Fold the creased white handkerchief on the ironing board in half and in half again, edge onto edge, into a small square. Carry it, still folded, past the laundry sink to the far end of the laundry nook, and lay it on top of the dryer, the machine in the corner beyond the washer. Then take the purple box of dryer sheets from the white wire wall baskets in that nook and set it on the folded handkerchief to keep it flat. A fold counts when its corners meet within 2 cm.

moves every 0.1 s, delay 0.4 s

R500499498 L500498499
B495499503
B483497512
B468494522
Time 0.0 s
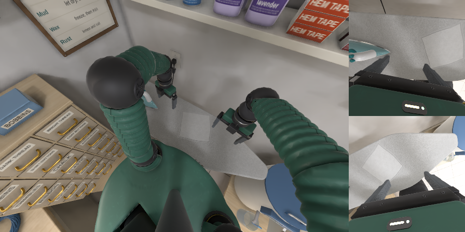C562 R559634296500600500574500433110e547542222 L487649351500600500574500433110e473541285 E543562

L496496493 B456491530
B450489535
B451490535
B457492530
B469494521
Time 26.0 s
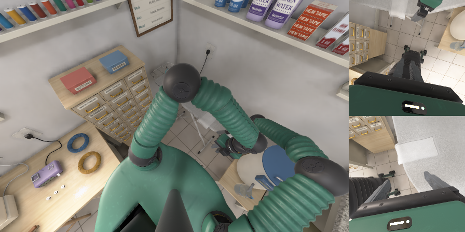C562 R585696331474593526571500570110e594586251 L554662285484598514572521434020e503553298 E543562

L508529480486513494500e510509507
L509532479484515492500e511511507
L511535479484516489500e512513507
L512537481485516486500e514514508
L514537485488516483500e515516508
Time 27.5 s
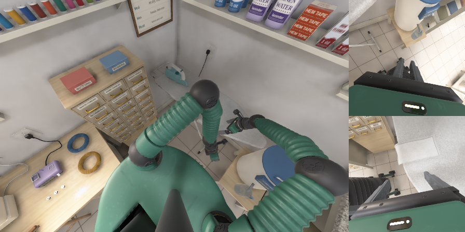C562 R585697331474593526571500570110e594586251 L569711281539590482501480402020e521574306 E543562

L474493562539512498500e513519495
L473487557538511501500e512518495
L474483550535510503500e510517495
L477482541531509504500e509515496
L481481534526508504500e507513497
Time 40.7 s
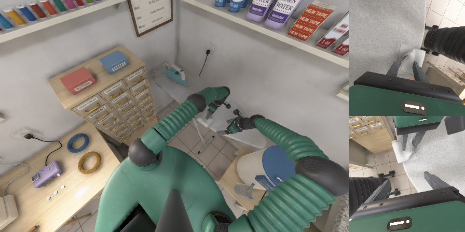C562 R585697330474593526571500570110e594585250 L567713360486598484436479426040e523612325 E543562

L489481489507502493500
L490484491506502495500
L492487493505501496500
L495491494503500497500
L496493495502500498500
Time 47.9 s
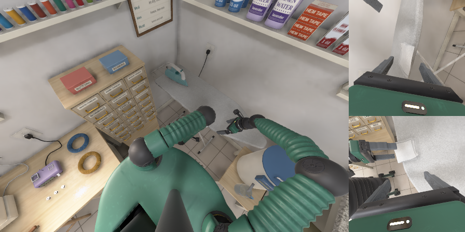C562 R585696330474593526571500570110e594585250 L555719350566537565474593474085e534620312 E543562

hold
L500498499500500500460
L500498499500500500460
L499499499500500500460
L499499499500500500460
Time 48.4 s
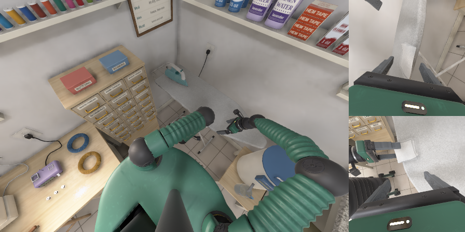C562 R585696331474593526571500570110e594585250 L557720353567534566476594476085e534621312 E543562

L499499500501500500472
hold
hold
L500498499
hold
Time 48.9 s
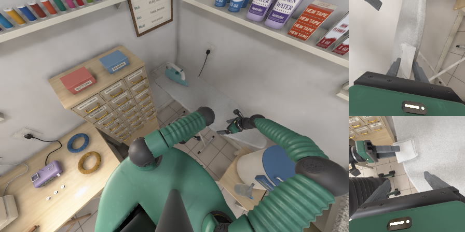C562 R585696331474593526571500570110e594585250 L557720353567534566476594476033e534621312 E543562

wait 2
L499498499500500499496
hold
L499499499500500500496
hold
L499499500500500500497
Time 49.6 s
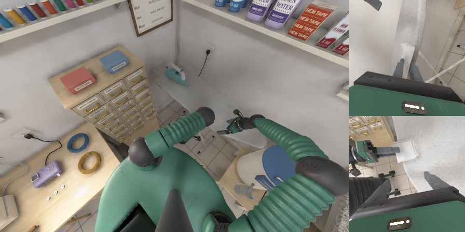C562 R585696331474593526571500570110e594585250 L558720353567534566476594476020e534622312 E543562

hold
L499498499500500500497
hold
hold
L500499500500500500497
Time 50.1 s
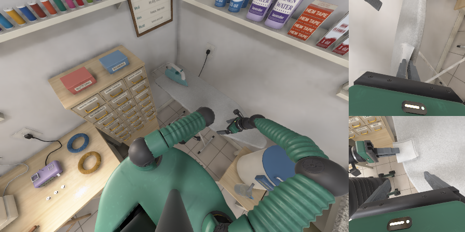C562 R585696331474593526571500570110e594585250 L558720353567534566476594476009e534622312 E543562

hold
hold
L499498499500500500505
hold
L499499499500500500505
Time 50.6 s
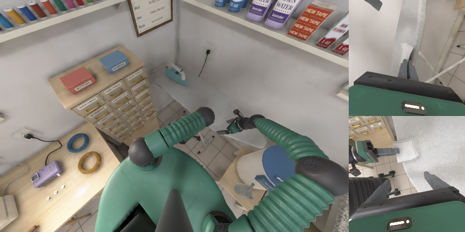C562 R585696331474593526571500570110e594585250 L558720353567534566476594476004e534622312 E543562

hold
hold
hold
L499498499500500500490
hold
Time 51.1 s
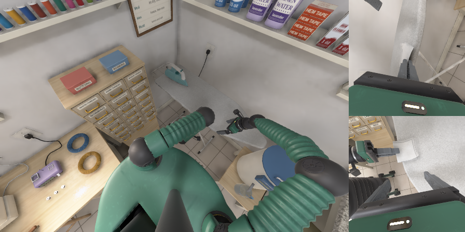C562 R585696331474593526571500570110e594585250 L558720353567534566476594476004e534622312 E543562

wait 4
R499495491499502499500 L500495500497500502500
R499490481497504499500 L500492500494500506500
R499485471496506498500 L500487500491500509500e497457502
R499482465495508497500 L500484499489500511500e493446502
R499481461494508496500 L499481499488500512500
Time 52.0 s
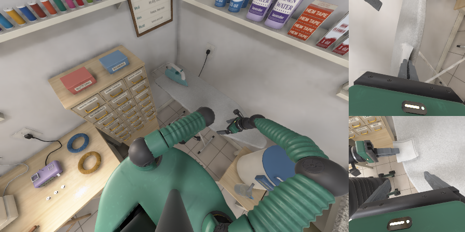C562 R585696330474593526571500570110e594585250 L557720352567534566475594476004e534622312 E543562

R498481461493508496500 L498480499488500513500
R499481461493509497500 L498479499488500513500
R499481461493509497500 L498477499488500513500
R499482461493508497500 L497472498490500511500
R498481461493508497500 L497468497492500508500
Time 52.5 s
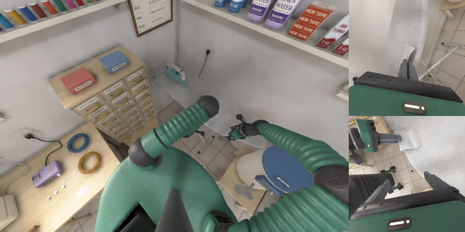C562 R586689314482596522580501561110e589571243 L558713353559556558460583460004e531600312 E543562

R498481461493508497500 L497466498494500505500
R499481461493508496500 L497464498496499504500
R499481461493508496500 L497463498497500503500
R499481462493508497500 L497464497498500503500
R499484467494507498500 L497469498498500502500
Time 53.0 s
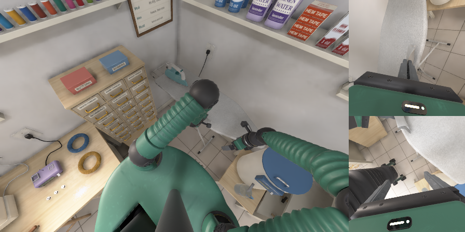C562 R586680294491599513588502547110e579556234 L557699352547575546447566447004e521573306 E543562

R499487474495506498500 L498475498498500502500
R499490481496504498500 L499482499
R499493487497503499500 L500487499499500501500
R499496493 L499493499
hold
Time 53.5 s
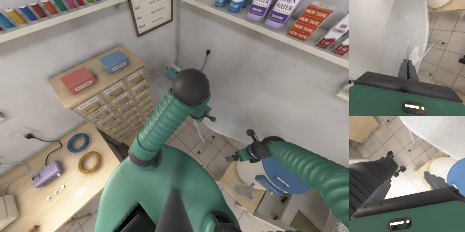C562 R586671276498600504594500534110e567547225 L556682351543580542444560444004e509557298 E543562

hold
L500499500
hold
hold
L499498499
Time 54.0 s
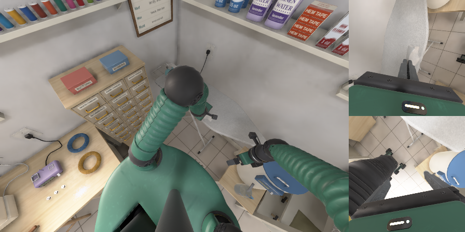C562 R586669271500600501595500530110e562545222 L555678351542581541443559443004e504553295 E543562

hold
hold
hold
hold
E493498
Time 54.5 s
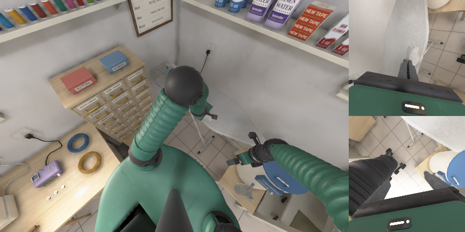C562 R586669271500600500595500530110e562545222 L555678351542581541443559443004e504553295 E543562

E476493
E452487
E425480
E399472
E375466
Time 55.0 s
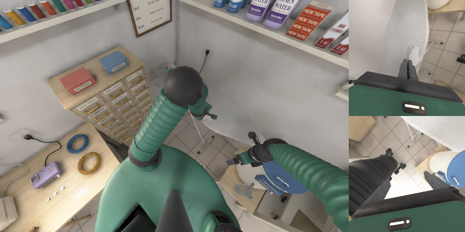C562 R586669273500600500595500532110e563545223 L554678352541581542444559442004e503553295 E543562

E356461
E342457
E332454
E328453
E330453
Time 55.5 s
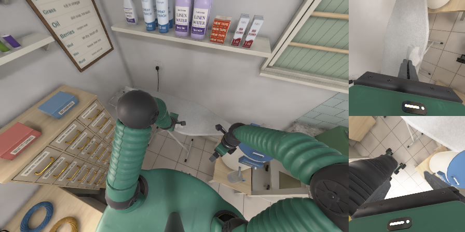C554 R556672306499600500569500573110e559547251 L491681361517581556478559422004e473555287 E514554

E338455
E350459
E367464
E388470
E414476
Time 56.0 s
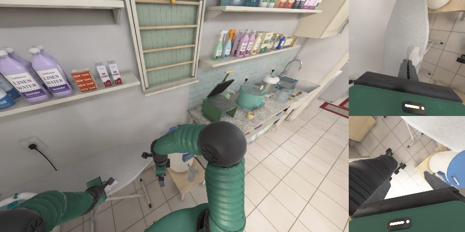C540 R474677318500600500484500599110e519553287 L390686299465581547548559435004e438561240 E462539

E442484
hold
hold
hold
hold
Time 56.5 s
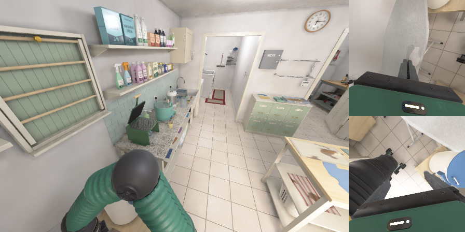C530 R424682282500600499427500569110e479557285 L369690216444581517578559478004e443565198 E424529

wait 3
E504500
E521501
E548503
E580505
E610507
E633508
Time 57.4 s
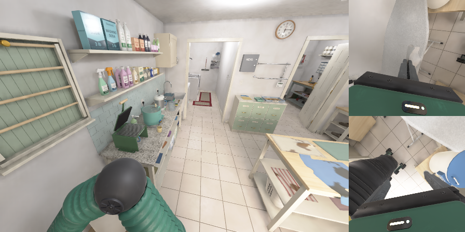C528 R420682276500600499423500563110e475557283 L370691207443581513579559483004e445566194 E420528

E648509
E654509
E650509
E635509
E612507
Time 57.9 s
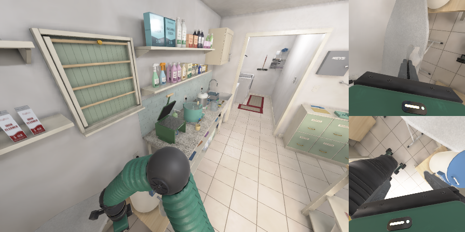C530 R450681306500600500457500590110e502557289 L375690265453581536564559451004e437565221 E446530

E582505
E548503
hold
hold
hold
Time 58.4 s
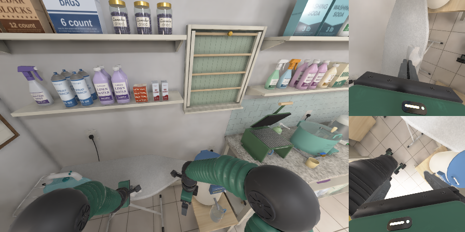C533 R520680318499600500533500594110e546556270 L438689342492581558511559420004e452564267 E490532

hold
hold
hold
hold
B500499497
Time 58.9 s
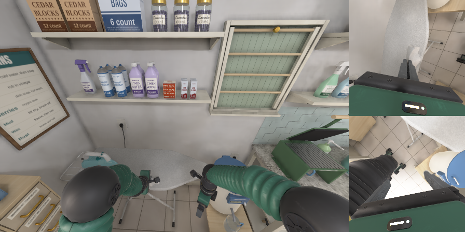C533 R535680314499600500548500588110e552555262 L459689351502581559498559419004e459564275 E500533

B501497491
B502494484
B503492477
R504499499500500500500 B504490470
R504499499 B505487464
B505485458
R502499499 B506484452
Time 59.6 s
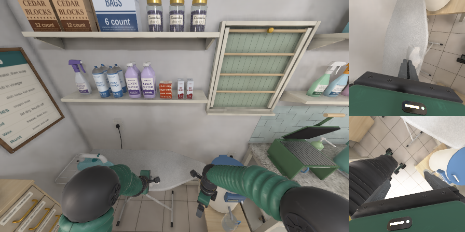C533 R536680314500600500548500588110e553555262 L459689351502581559498559419004e460564275 E500533

B507482447
B507480442
B507478437
B508477433
B508475429
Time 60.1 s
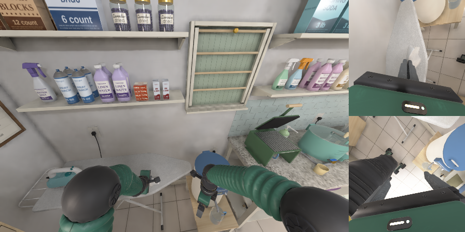C533 R536680314500600500548500588110e551555262 L459689351502581559498559419004e458564274 E500533

B508474426
B509473423
B509473420
B509472419
B509471418
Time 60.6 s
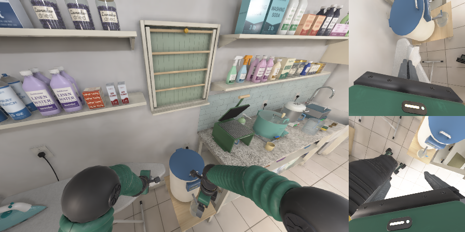C533 R536680314500600500548500588110e550555262 L459689350502581559498559419004e457564273 E500533

B509471417
B509471416
B509471417
B509471418
B509472420
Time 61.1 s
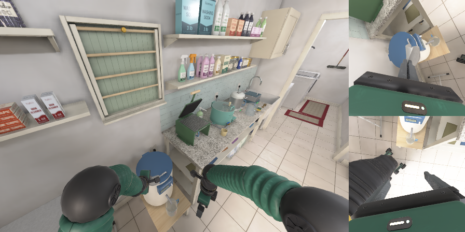C534 R536680314500600500548500588110e550555262 L459689350502581559498559419004e457564272 E500533

B509473422
B508474425
B508475428
B508476431
B508478435
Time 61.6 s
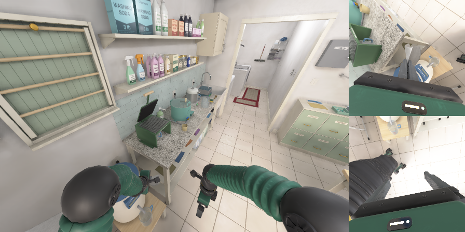C534 R536680314500600500548500588110e549555262 L459689350502581559498559419003e456564272 E500533

B507480440
B506481445
B506482450
B506485456
B505487462
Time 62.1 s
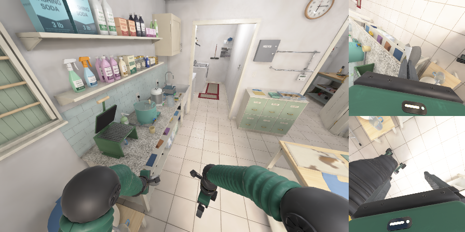C533 R535680314499600500548500588110e550555262 L458689350502581559498559419003e457564273 E500533

B504489468
B503491475
B502494481
B501496488
B501498494
